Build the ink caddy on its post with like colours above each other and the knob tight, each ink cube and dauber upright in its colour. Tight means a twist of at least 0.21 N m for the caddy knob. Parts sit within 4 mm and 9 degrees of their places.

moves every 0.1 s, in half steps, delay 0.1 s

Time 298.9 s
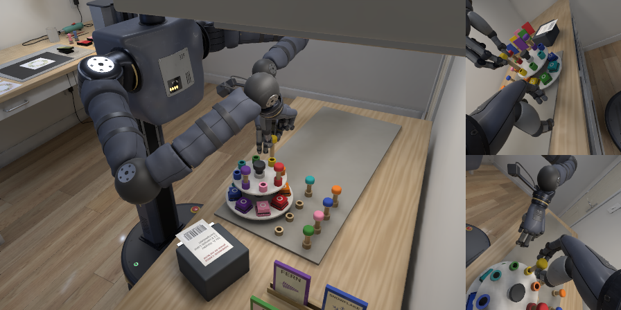C535 R520626443501600505546495589017t516531624i524562626m507563625r490543556l478542551e446614390 L516651476500600500500500600041t516481624i523426625m506425625r490459566l478462559e558589568

R500502498
R500500498502500500500
R500500498502500498500
R500502500
R500502500502500500500
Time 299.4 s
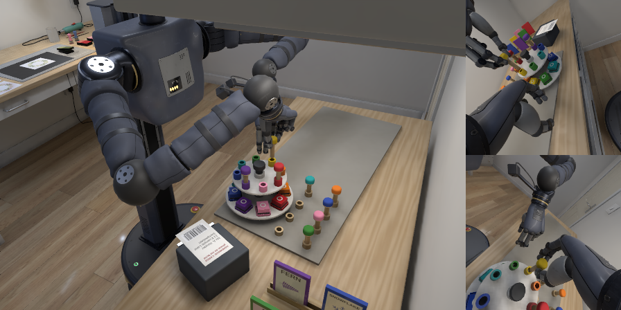C535 R520626442503600506546493588017t516531624i524562626m507563625r490543556l478542551e445614390 L516651476500600500500500600041t516481624i523426625m506425625r490459566l478462559e558589568

R498502500
R498502498502500500500
R500504500
R502506500
R502508500
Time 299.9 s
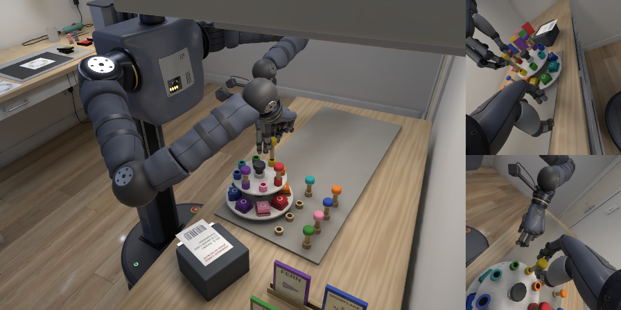C535 R520627442503600508546492588017t516531624i524562626m507563625r490543556l478542551e445615390 L516651476500600500500500600041t516481624i523426625m506425625r490459566l478462559e558589568

R500508500
R500506500
R498504500
hold
R500502500
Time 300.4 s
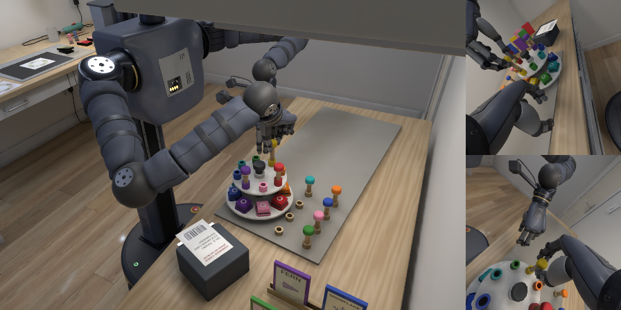C535 R520628442503600508546492588017t516531624i524562626m507563625r490543556l478542551e444616390 L516651476500600500500500600041t516481624i523426625m506425625r490459566l478462559e559589568

hold
hold
R500502498
R500506498
R500512498
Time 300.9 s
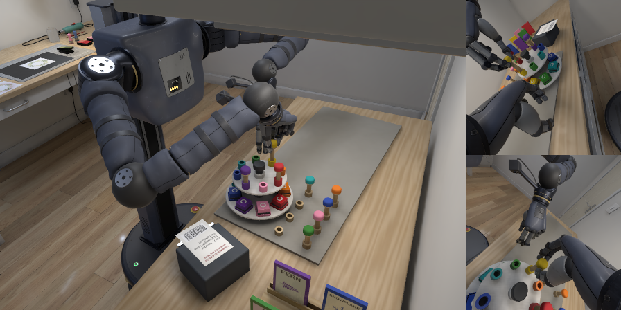C535 R520629442503600508546492588017t516531624i524562626m507563625r490543556l478542551e444616390 L516651476500600500500500600041t516481624i523426625m506425625r490459566l478462559e558589568

R500514500
R500512500
R500508502
R500506502
hold
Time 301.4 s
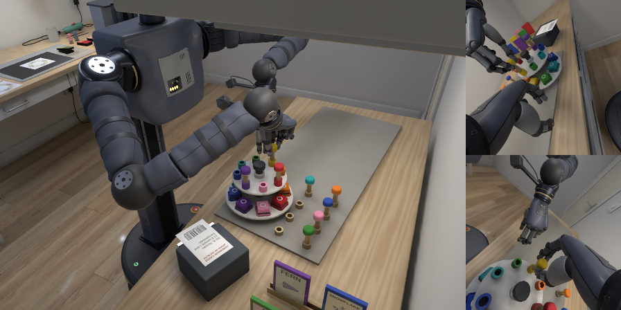C535 R520632442503600508546492588017t516531624i524562626m507563625r490543556l478542551e444618390 L516651476500600500500500600041t516481624i523426625m506425625r490459566l478462559e558589568

R500500500502500500500
hold
hold
Rt501513496i498492497m499495498
Rt500504499i499497499m500498499
